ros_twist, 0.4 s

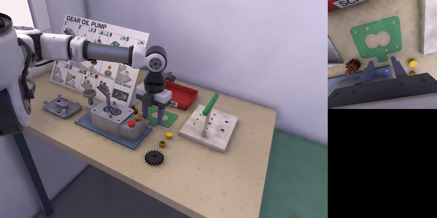R 675 -39 29, -1 0 -100, -2 -100 0, 49. Base. Camera 124 -335 517, 74 34 -58, 46 -88 7

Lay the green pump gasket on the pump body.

twist: {linear: {x: 0.002, y: -0.001, z: -0.024}, angular: {x: 0.00, y: 0.00, z: 0.00}}
gripper: {position: 0.046}
cmd_vel: {linear: {x: 0.000, y: 0.000}, angular: {z: 0.000}}
